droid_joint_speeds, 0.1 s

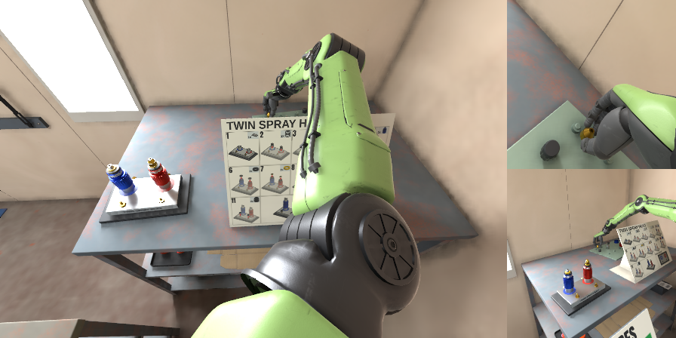R joints -64 117 52 19 142, 495 -688 878, 2 -1 -100, 88 -48 2, 15, tips 16 32 124, 23 64 125, 6 59 125, -10 40 59. Torso joints 632. Base. Head -52 50. Camera 97 -61 1383, 40 -51 -77, -79 -61 0

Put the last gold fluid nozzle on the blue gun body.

[-0.05, -0.02, 0.06, -0.09, 0.00, 0.99, 0.006, -0.013, -0.009, 0.000, 0.000, 0.000, 0.001, 0.017, 0.008, 0.000, 0.000, 0.000, 0.105, 0.000, 0.000, 0.00, 0.00, 0.00]
